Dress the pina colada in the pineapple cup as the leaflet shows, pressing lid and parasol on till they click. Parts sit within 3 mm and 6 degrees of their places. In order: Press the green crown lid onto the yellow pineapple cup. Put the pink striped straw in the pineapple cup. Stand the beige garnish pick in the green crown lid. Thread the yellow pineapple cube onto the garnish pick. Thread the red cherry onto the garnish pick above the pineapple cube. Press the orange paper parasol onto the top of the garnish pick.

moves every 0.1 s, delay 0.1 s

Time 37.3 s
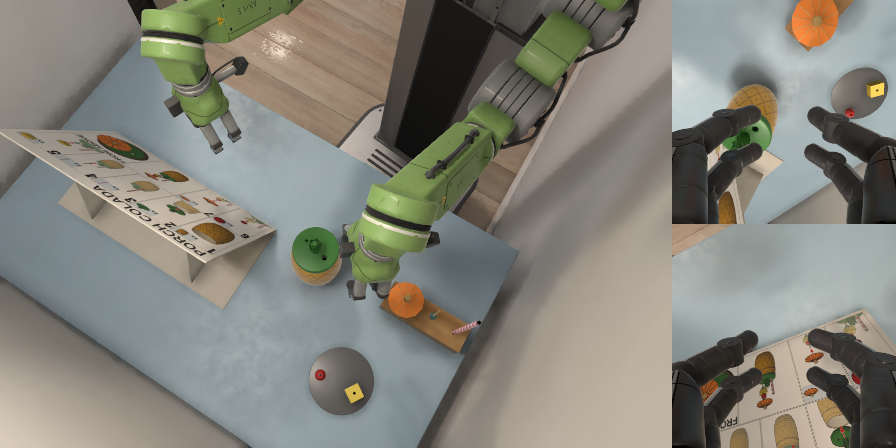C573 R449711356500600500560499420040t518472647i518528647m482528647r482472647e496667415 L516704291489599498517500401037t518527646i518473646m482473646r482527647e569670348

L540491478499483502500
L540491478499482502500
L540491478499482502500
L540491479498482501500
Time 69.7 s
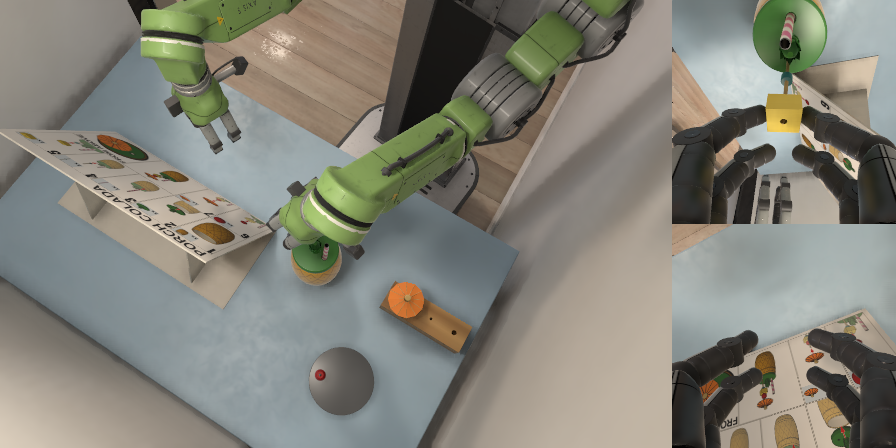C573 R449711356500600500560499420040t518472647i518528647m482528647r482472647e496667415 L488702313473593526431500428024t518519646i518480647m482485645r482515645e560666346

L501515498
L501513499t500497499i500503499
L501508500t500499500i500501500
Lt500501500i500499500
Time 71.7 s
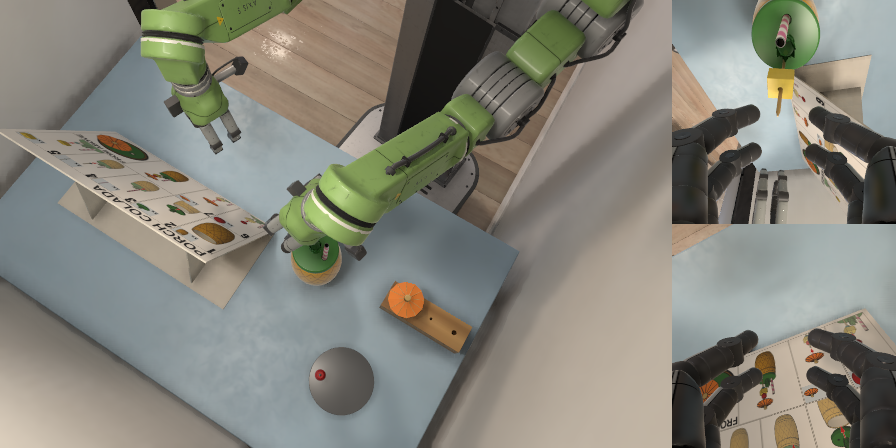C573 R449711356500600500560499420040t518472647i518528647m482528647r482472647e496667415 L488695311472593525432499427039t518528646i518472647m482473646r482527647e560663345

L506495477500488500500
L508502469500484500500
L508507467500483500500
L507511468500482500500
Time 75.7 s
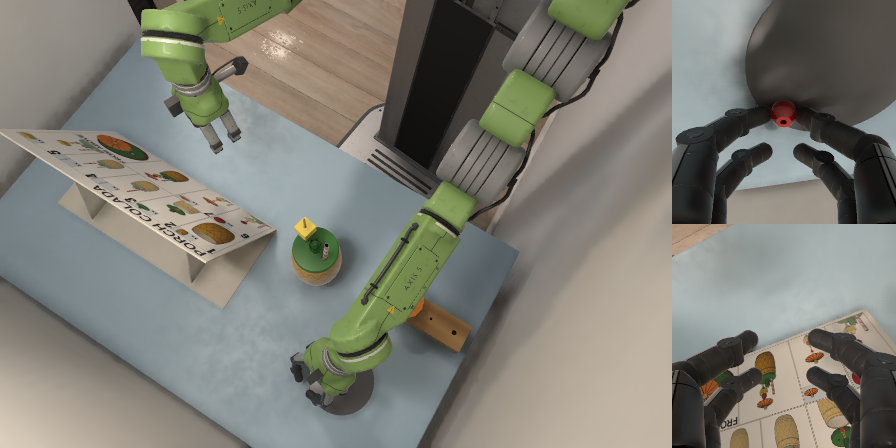C573 R449711356500600500560499420040t518472647i518528647m482528647r482472647e496667415 L494754249470593478559500419018t518516647i518482647m482483647r482516647e554670323

L501490501t500493497i500510496m500509496r500491496
L501479501t500494498i500507498m500506498r500494498
L501475501t500497499i500504499m500499501r500501500
L501478502i500505499m500498501r500502501
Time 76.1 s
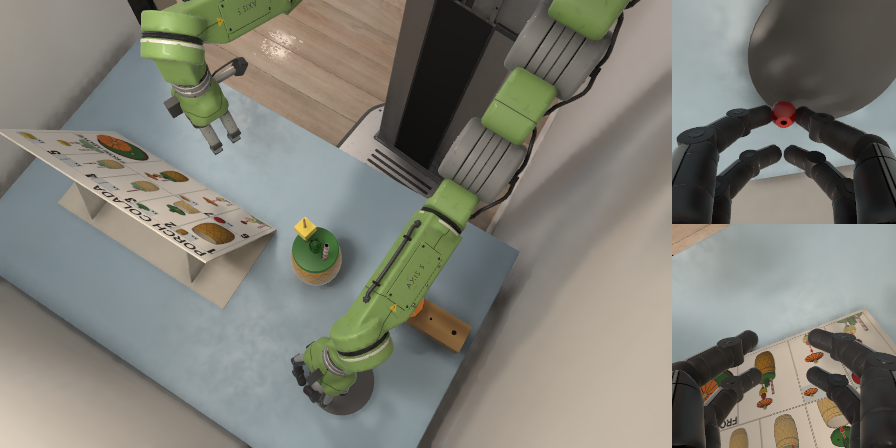C573 R449711356500600500560500420040t518472647i518528647m482528647r482472647e496667415 L494749249470593478559500419016t518515646i518483646m482491644r482508644e555671325

L500486501t500496498i500506498m500499500r500501500
Lt500496499
Li500505499m500499501r500500501
Lt500497499m500499501
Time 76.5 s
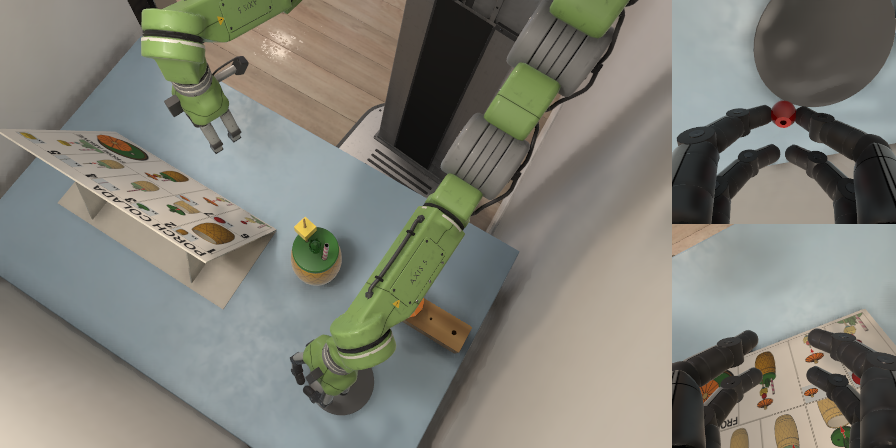C573 R449711356500600500560500420040t518472647i518528647m482528647r482472647e496667415 L494744249470593478559500419016t518515646i518483646m482490644r482509644e556671326

L501499501
hold
L500493506
L499484514
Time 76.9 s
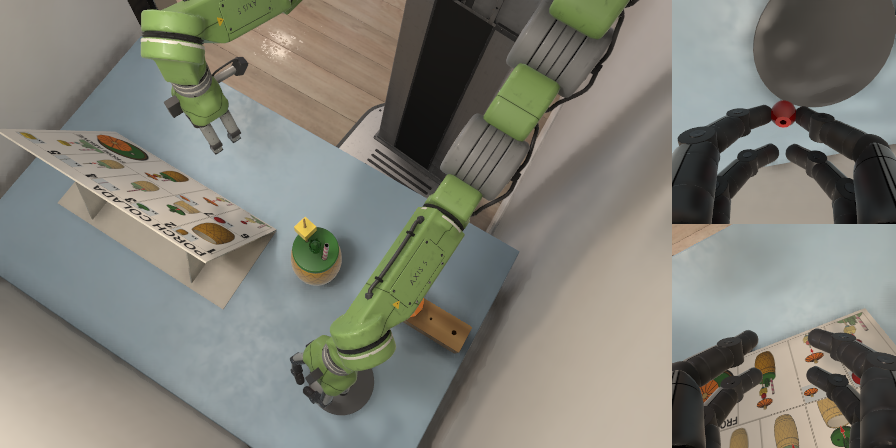C573 R449711356500600500560500420040t518472647i518528647m482528647r482472647e496667415 L494744250470593478559500419016t518515646i518483647m482488645r482510645e556671326

L497474523
L495465530500501500500
L494459534t500496499i500506498m500501500r500499499
L494457536500502500500t500495499i500508498m500502500r500498499
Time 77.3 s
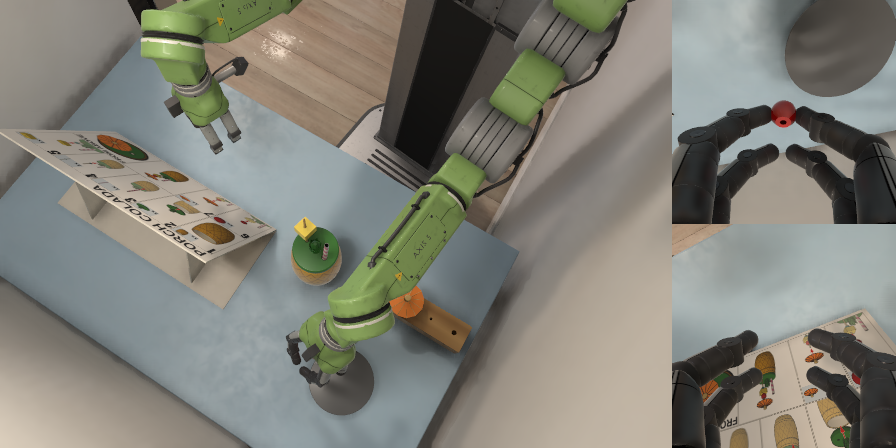C573 R449711356500600500560500420040t518472647i518528647m482528647r482472647e496667415 L492732259470593478559500419016t518515646i518483647m482488645r482510645e559673333

L494458537t500494498i500509497m500503499r500497498
L494458537t500493498i500510497m500504499r500496499
L494458537t500494498i500508497m500502499r500499499
L495458537t500496499i500506498m500499500r500502501
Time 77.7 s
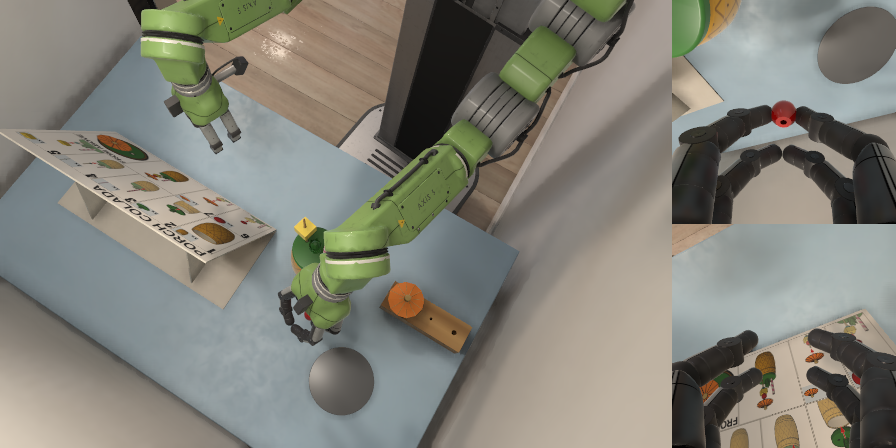C573 R449711356500600500560500420040t518472647i518528647m482528647r482472647e496667415 L490715275469592477558499418015t518515647i518484647m482491644r482506644e562672343

L495459538t500497499i500505498m500497501r500503501
L495460539i500504499m500496501r500504502
L496461540t500497499i500503499
L497462540t500498499m500497501r500503501
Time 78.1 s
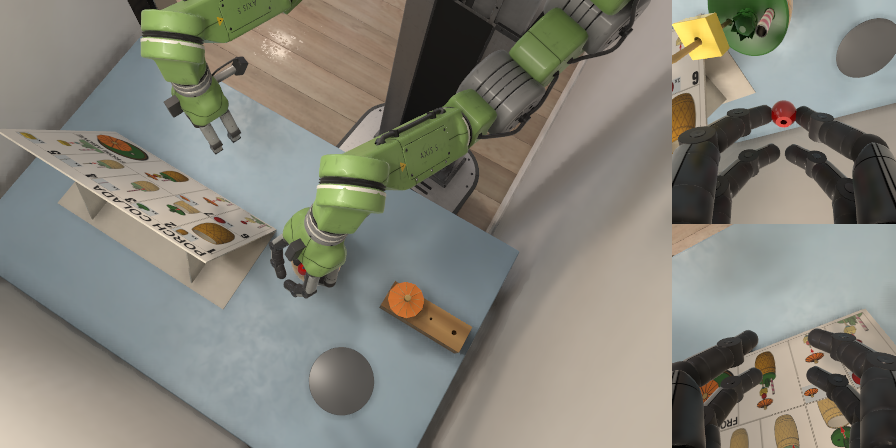C573 R449711356500600500560500420040t518472647i518528647m482528647r482472647e496667415 L488698291469592477558499418016t518515647i518483647m482489645r482510645e563668349

L498467536
L498474529i500503499
L499486520t500496499i500505499m500501500r500499500
L500500511t500494498i500509497m500505498r500495498
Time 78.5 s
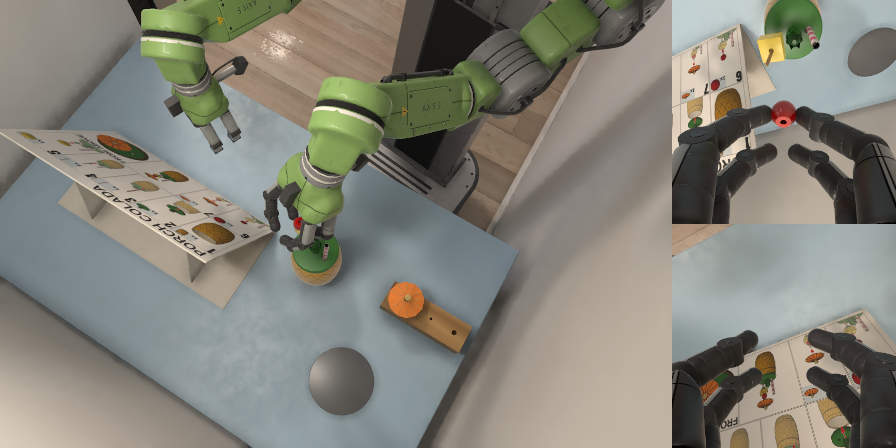C573 R449711356500600500560499420040t518472647i518528647m482528647r482472647e496667415 L487685304469592477558499418017t518516647i518483647m482487646r482512646e564663354

L500506504
Lt500496499i500506498m500501500r500498500
hold
Lt500497499i500505498m500498501r500502501
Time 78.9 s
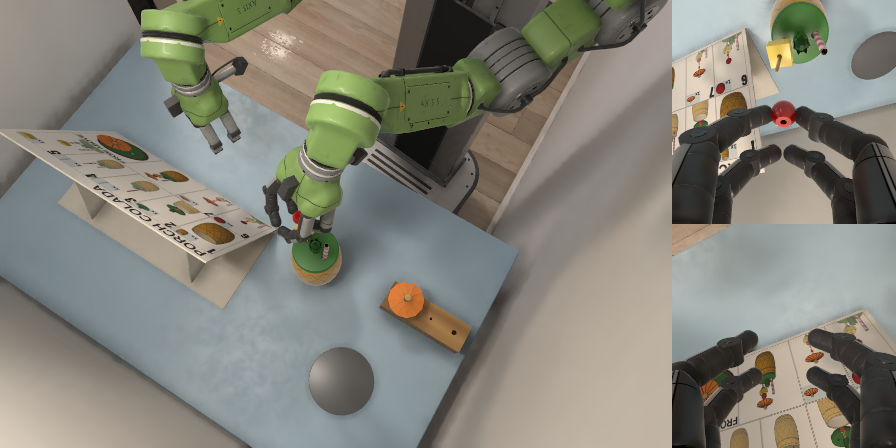C573 R449711356500600500560500420040t518472647i518528647m482528647r482472647e496667415 L486687306469593478558500418016t518515647i518483647m482490645r482508645e564664355

Li500504499m500498501r500502501
L503503504t500498499i500503499m500497501r500503501
L504511509
L504516510i500503499r500502500
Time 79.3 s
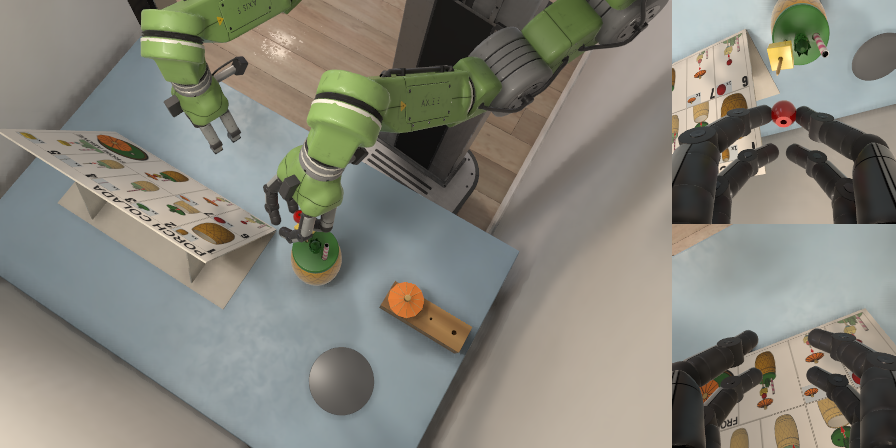C573 R449711356500600500560499420040t518472647i518528647m482528647r482472647e496667415 L487688307469593478558500418016t518516647i518483647m482488646r482510646e565664355

L504516508r500502500
L503513504i500502499m500499500
L501509502i500503499
L501505501t500497499i500505498m500501499r500498499
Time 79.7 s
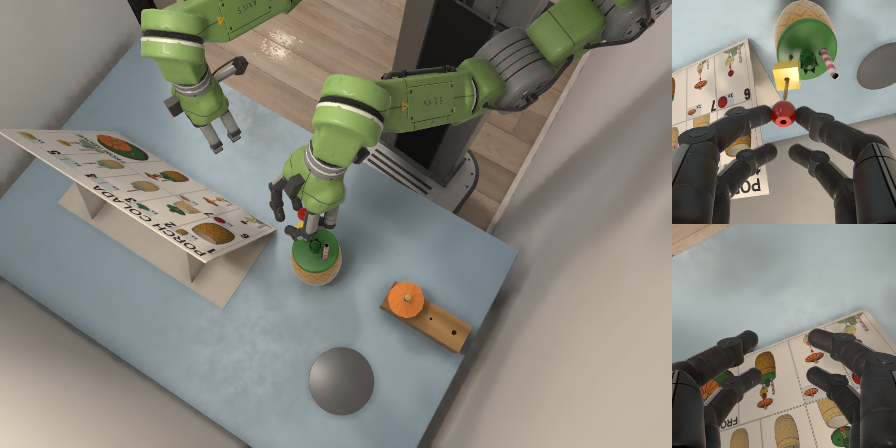C573 R449711356500600500560499420040t518472647i518528647m482528647r482472647e496667415 L488694309469593478557500418017t518516647i518483647m482486646r482512646e568667358

L501504501t500496499i500507498m500503499r500496499
L501503501
L501503500
L501502500
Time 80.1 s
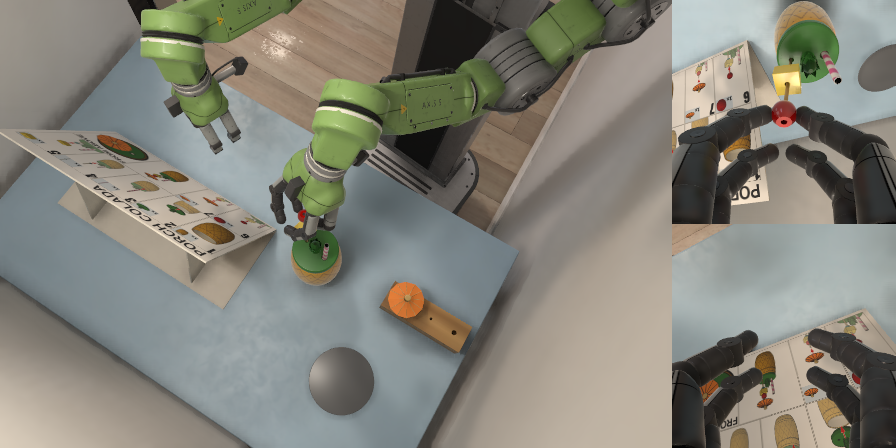C573 R449711356500600500560499420040t518472647i518528647m482528647r482472647e496667415 L488696309469593478557500418016t518515647i518484646m482489645r482509645e568668358

hold
Li500505499r500501500
Lt500497499i500504499m500499500r500502500
Li500503499m500498501
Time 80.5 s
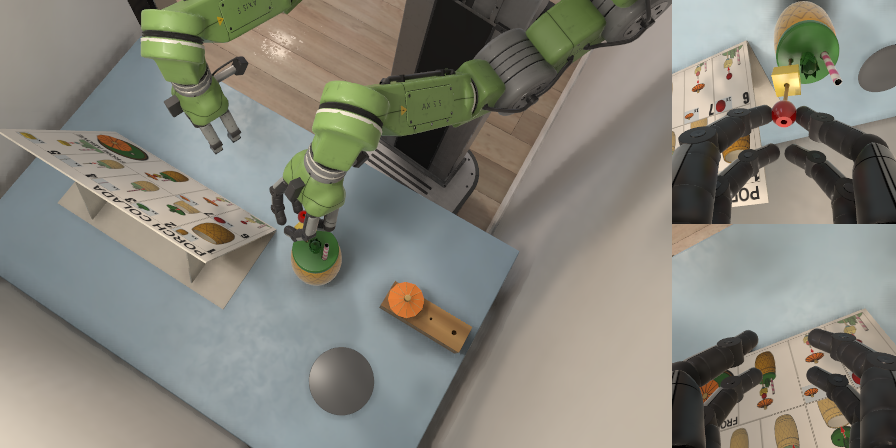C573 R449711356500600500560499420040t518472647i518528647m482528647r482472647e496667415 L488697309469593478557500418016t518515647i518483647m482489645r482509645e568668358

L501502501t500498499m500497501r500503501
L501506500i500503499e500505499
L502510499e501506499
L502513497e502506499
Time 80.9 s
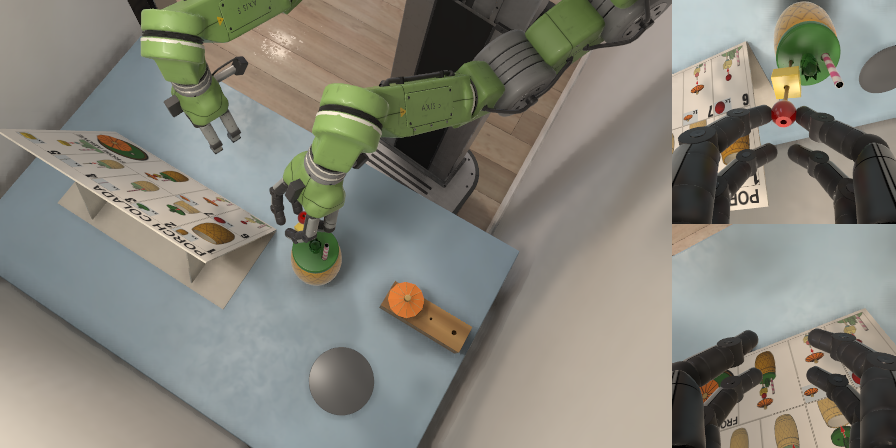C573 R449711356500600500560499420040t518472647i518528647m482528647r482472647e496667415 L488698309469593478557500418017t518516647i518483647m482487646r482512646e569669358

L502514496t500496499i500506498m500502499r500498499e501506499
L501514497t500495499m500503499r500497499
L501510498t500498499i500503499m500501499r500499499
Lt500501500i500499500m500499501r500501501
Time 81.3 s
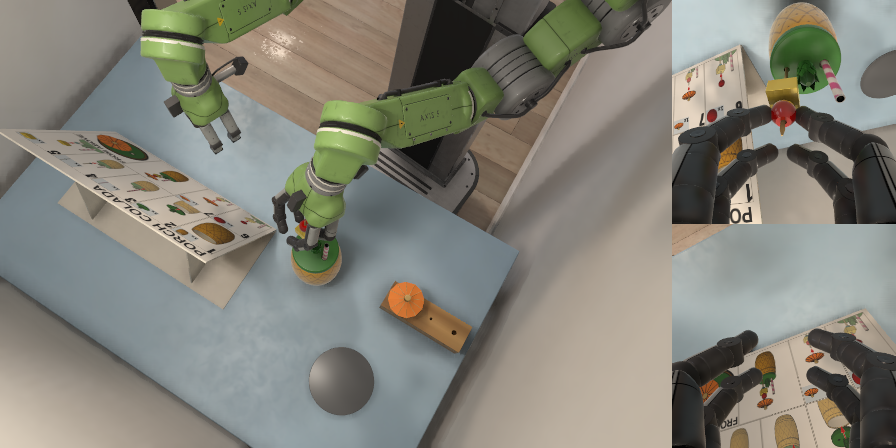C573 R449711356500600500560500420040t518472647i518528647m482528647r482472647e496668415 L488704307470593478557500418016t518515647i518483647m482488645r482510645e569672358

Lm500497501r500503501
L501500501t500502500i500498500m500496501r500504501
Lt500503500i500498500m500496500r500504500
Lt500503500i500497500m500496500r500504500
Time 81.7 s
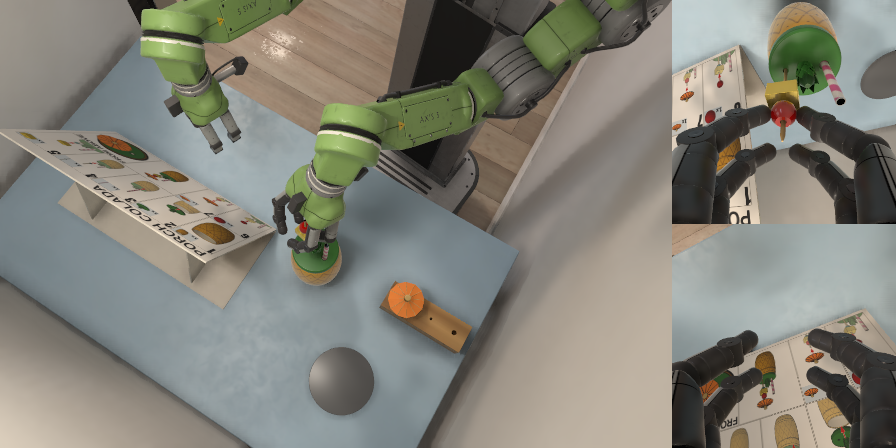C573 R449711356500600500560500420040t518472647i518528647m482528647r482472647e496667415 L488705307469593478557500418020t518517647i518481647m482485646r482513646e570672358

Lt500507500i500493500m500492500r500510500
Li500495500
Lm500494501
Lr500504501
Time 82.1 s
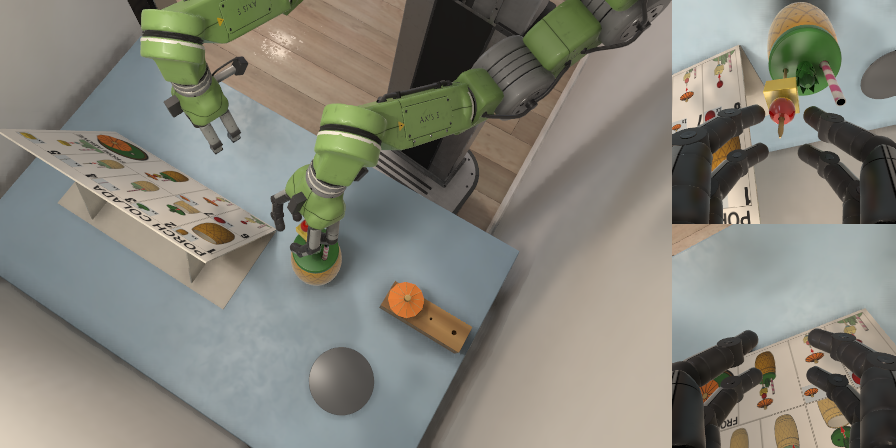C573 R449711356500600500560500420040t518472647i518528647m482528647r482472647e496667415 L488705307469593478557500418032t518524647i518476647m482478646r482522646e570672358

hold
Lm500499500
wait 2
L501487501
L501475501t500498499i500502499m500502499r500498499
L502471499t500498500i500502500m500501500r500498500
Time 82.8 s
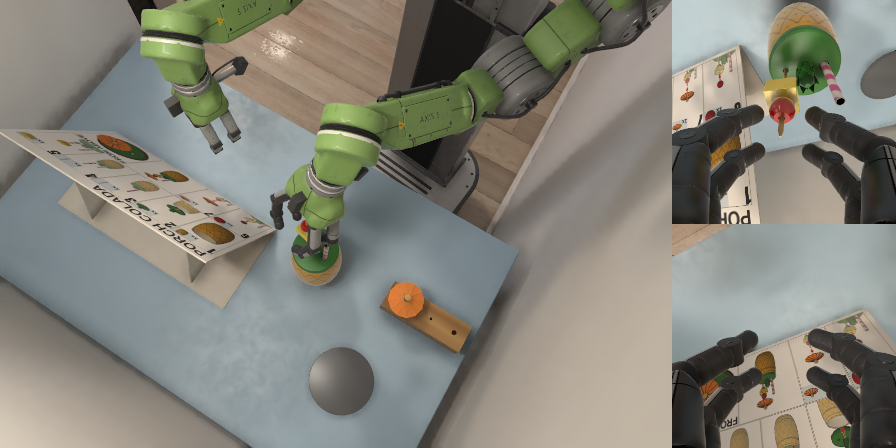C573 R449711356500600500560500420040t518472647i518528647m482528647r482472647e496668415 L488703307469593478557500418033t518525647i518475647m482476647r482525647e569672358

L505474496501500499500i500501500m500501500
L513483489502500498500
L522493481502500497500
L531504475502500496500
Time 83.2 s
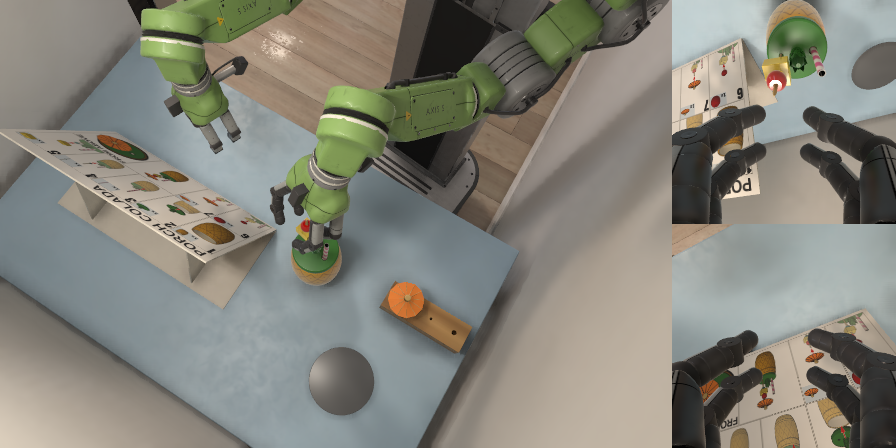C573 R449711356500600500560499420040t518472647i518528647m482528647r482472647e496667415 L490693305470593479557500418030t518523647i518477647m482477647r482523647e567667356

L537512472502500497500
L540519474502500497500
L540524478
L540529482
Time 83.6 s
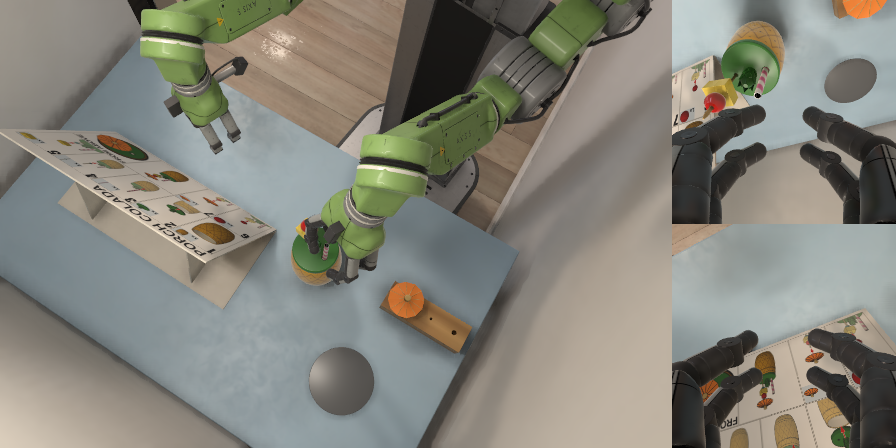C573 R449711356500600500560499420040t518472647i518528647m482528647r482472647e496668415 L504698294474595483557500418030t518523647i518477647m482477647r482523647e572668355

L539531484500500499500
L539531486500500498500
L539531487
L536532490500500499500
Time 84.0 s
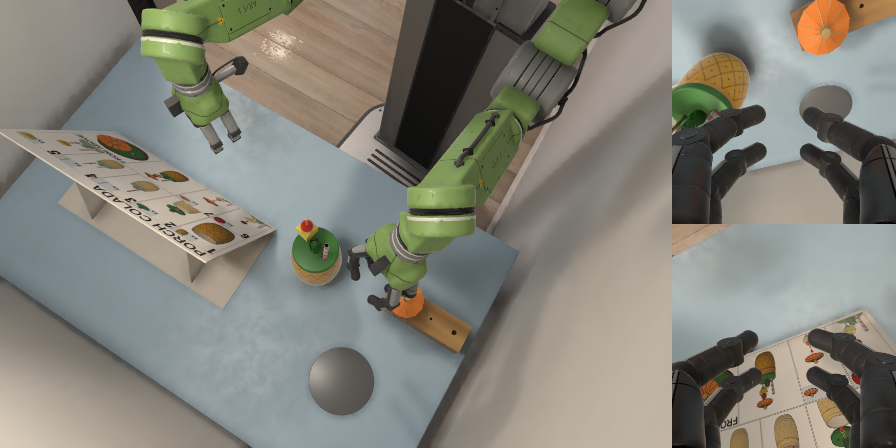C573 R449711356500600500560499420040t518472647i518528647m482528647r482472647e496667415 L521710287476596484557500418030t518523647i518477647m482477647r482523647e578673357

L530532492501500499500
L520528495
L509522498
L503513500499499499500
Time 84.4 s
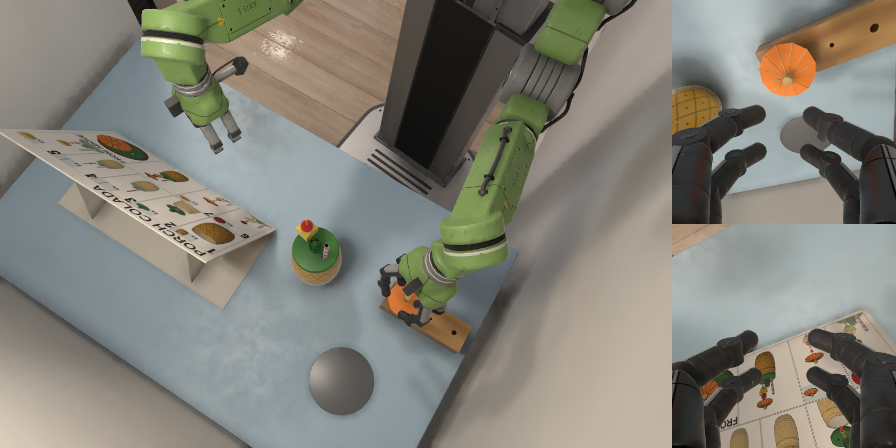C573 R449711356500600500560500420040t518472647i518528647m482528647r482472647e496668415 L533724283477596485557501418030t518523647i518477647m482477647r482523647e582677360

hold
hold
hold
hold
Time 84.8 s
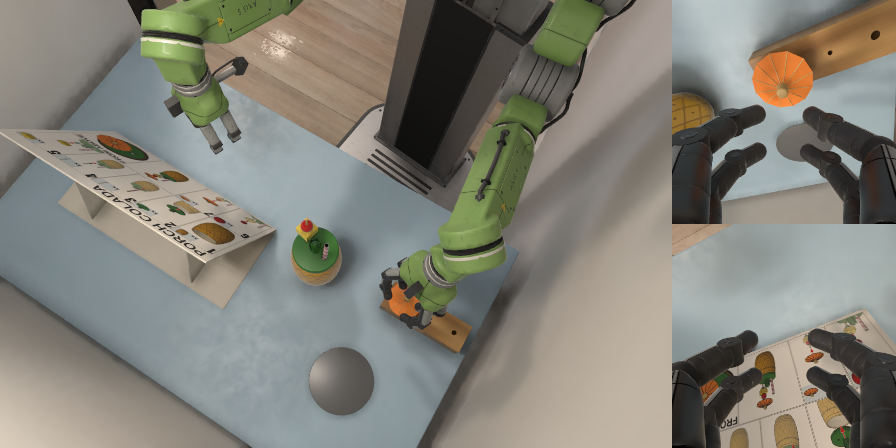C573 R449711356500600500560500420040t518472647i518528647m482528647r482472647e496667415 L534727282478596484557500418030t518523647i518477647m482477647r482523647e582679361

L500509502t500497500i500503500m500503500r500497500
L500519502t500496499i500504499m500504499r500495499
L500523502t500493498i500510497m500509497r500490497
L500519501t500499500i500501500m500501500r500498500
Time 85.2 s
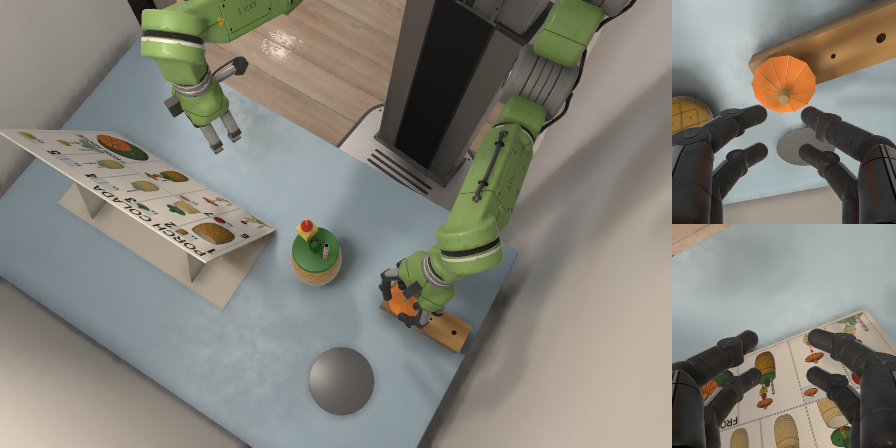C573 R449711356500600500560500420040t518472647i518528647m482528647r482472647e496668415 L534731283478596484557500418026t518520647i518479647m482479646r482521647e582680361

L500511502t500502501r500502501
Lt500503501
L501500501
Lt500497500i500502500m500502500r500497500
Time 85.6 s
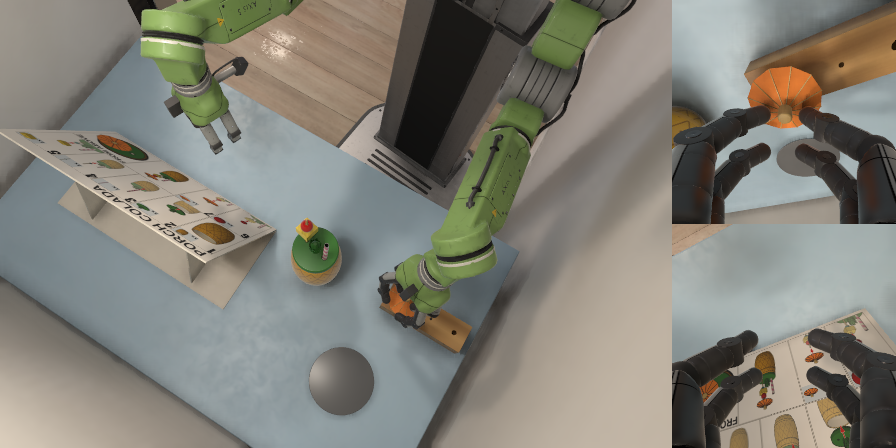C573 R449711356500600500560500420040t518472647i518528647m482528647r482472647e496667415 L534737283478596484557500418023t518520647i518481646m482481646r482519647e583681362

Lt500495500i500505500m500504500r500495500
L500499501t500495500r500494500
Lt500495500i500505500m500504500r500495500
Lt500495500i500505500m500504500r500495500
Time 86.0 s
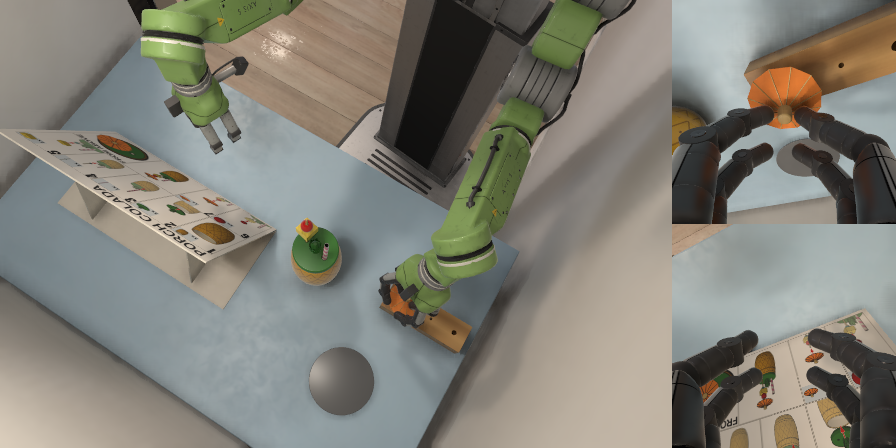C573 R449711356500600500560500420040t518472647i518528647m482528647r482472647e496667415 L534737283478596484557500418015t518515647i518484646m482484646r482515647e583681362

Li500505500m500504500
Lm500504500
Lt500496498i500505498m500503499r500495498
Lt500492497i500509496m500507497r500491496
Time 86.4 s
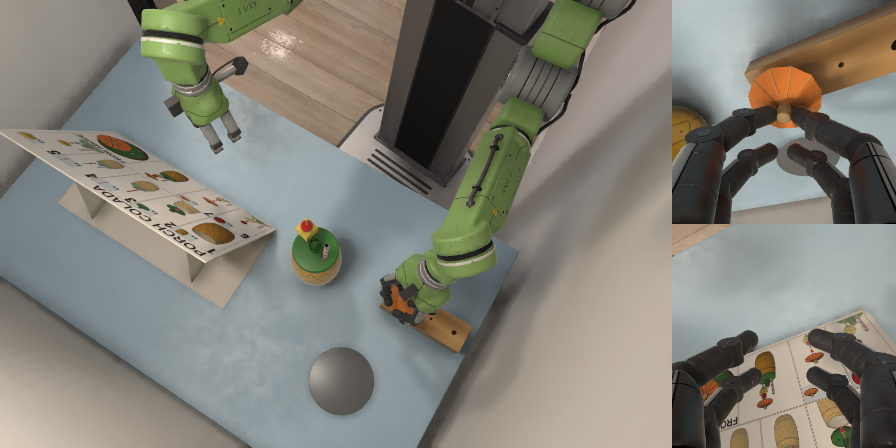C573 R449711356500600500560500420040t518472647i518528647m482528647r482472647e496667415 L534736283478596484557500418009t518513647i518487647m482488646r482511647e582681362

Lt500491496i500511495m500509496r500490495
Lt500491496i500512495r500491496
hold
Lm500506498r500494498
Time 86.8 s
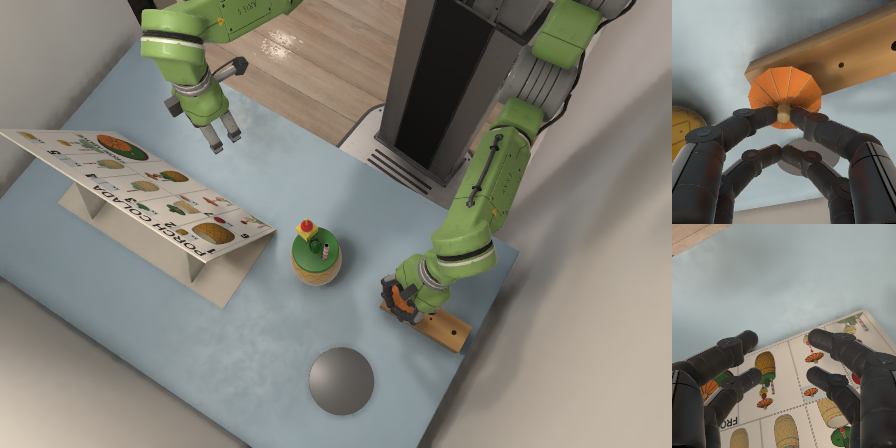C573 R449711356500600500560500420040t518472647i518528647m482528647r482472647e496668414 L534736283478596484557500418007t518511646i518488646m482492644r482504644e582681362

hold
L500498500
L500489501
L501480501
L501477501
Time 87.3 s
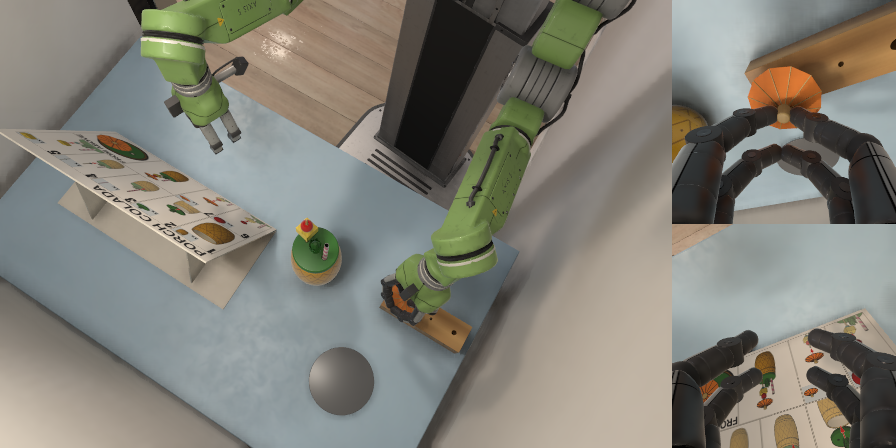C573 R449711356500600500560500420040t518472647i518528647m482528647r482472647e496668415 L534735283478596484558500418007t518511646i518488646m482492645r482504644e582681362

L500480500
L500487500
hold
L501499501
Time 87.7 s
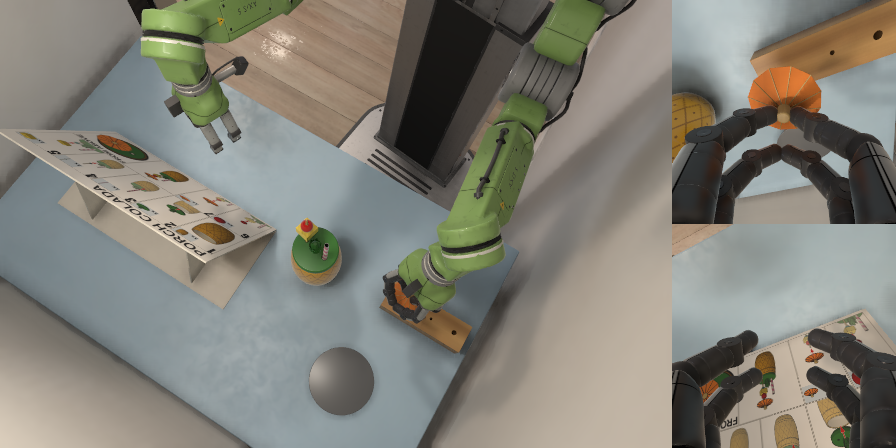C573 R449711356500600500560500420040t518472647i518528647m482528647r482472647e496667415 L534727283478596484558500418007t518511646i518488646m482492645r482504644e582679361

hold
L499498501
L492490503500502500500
L483481506500503500500
L473472508500504500500
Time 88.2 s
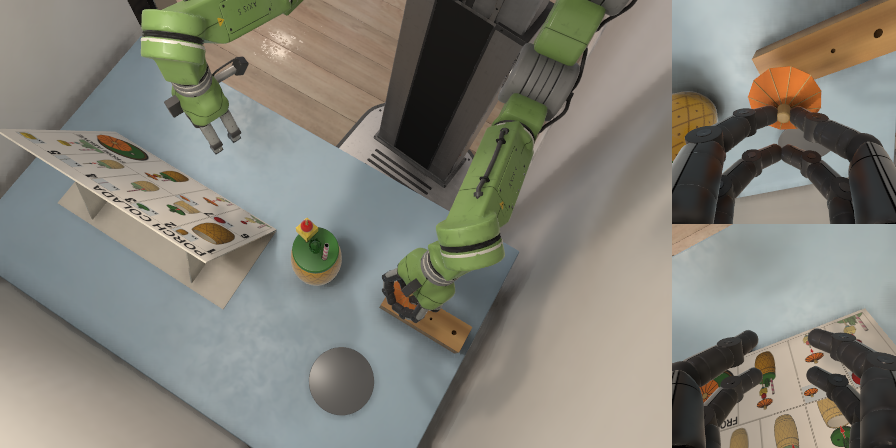C573 R449711356500600500560500420040t518472647i518528647m482528647r482472647e496667415 L532725283477596484557500418007t518511646i518488646m482492645r482504644e582678361

L466465510500505500500
L463461511500505500500
Re500499500 L463460511500505500500e481487484
L463461511501505500500
